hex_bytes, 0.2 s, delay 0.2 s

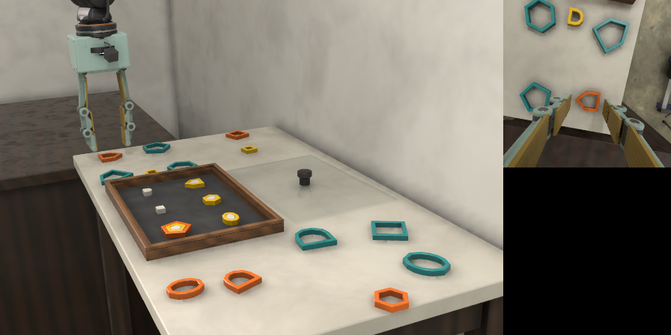R -349 406 1421, 0 100 0, -90 0 -44, 65. Camera 459, -1 33 94, 100 3 0

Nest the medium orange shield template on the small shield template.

7FE80187B800800800A0C
